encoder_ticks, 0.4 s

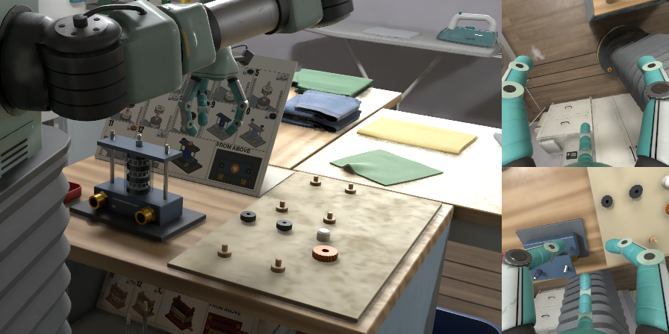R joints 109 44 -111 95 -107 98 -9, 520 -267 1054, -1 1 -100, -89 -45 1, 62, tips 0 -39 147, 34 20 147, -34 20 146. L joints 113 59 -83 124 -113 131 -69, 360 275 1176, 0 0 -100, 0 -100 0, 142, tips 0 82 147, 71 -41 147, -71 -41 147. Torso joints 421. Base. Camera -762 -519 1429, 94 12 -33, 15 -99 7
3286,2554,789,3132,834,3163,1942,62,0,-39,147,34,20,147,-34,20,146,3334,2720,1099,3464,765,3544,1267,142,0,82,147,71,-41,147,-71,-41,147,421,0,0,2048

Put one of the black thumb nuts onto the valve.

3243,2594,745,3084,835,3089,1558,47,0,-31,146,26,16,146,-27,15,145,3334,2719,1098,3463,765,3544,1267,142,0,82,147,71,-41,147,-71,-41,147,421,0,0,2048
